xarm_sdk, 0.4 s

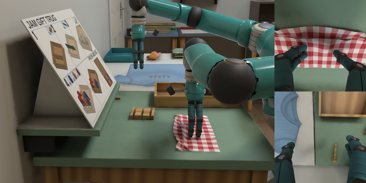R 590 -255 137, 1 -1 -100, -7 100 -1, 126, tips 0 -75 145, 12 73 147, -12 73 147. L 400 139 17, 0 1 -100, -2 -100 -1, 66, tips 0 42 145, 12 -41 147, -12 -41 147. Base. Camera 505 1112 427, 6 -95 -29, -100 -6 -1
right.set_servo_cartesian([590.2, -255.2, 137.1, -179.7, 0.4, -176.0])
right.set_gripper_position(850)
right.move_thumb(0.0, -75.3, 145.4)
right.move_index(11.5, 73.3, 147.1)
right.move_middle(-11.5, 73.5, 146.7)
left.set_servo_cartesian([400.5, 139.0, 16.8, -179.3, 0.1, -0.9])
left.set_gripper_position(444)
left.move_thumb(0.0, 42.1, 145.4)
left.move_index(11.5, -41.1, 146.6)
left.move_middle(-11.5, -40.6, 146.6)
base.move(0.0, 0.0, 0.0)

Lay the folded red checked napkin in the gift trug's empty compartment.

right.set_servo_cartesian([590.5, -255.2, 136.9, -179.6, 0.4, -176.0])
right.move_thumb(0.0, -75.5, 145.9)
right.move_index(11.5, 73.7, 147.0)
right.move_middle(-11.5, 73.9, 146.6)
left.set_servo_cartesian([400.4, 139.5, 13.9, -179.3, 0.2, -0.9])
left.set_gripper_position(318)
left.move_thumb(0.0, 31.6, 145.5)
left.move_index(11.5, -30.4, 146.7)
left.move_middle(-11.5, -29.9, 146.7)
base.move(0.0, -0.1, 0.0)
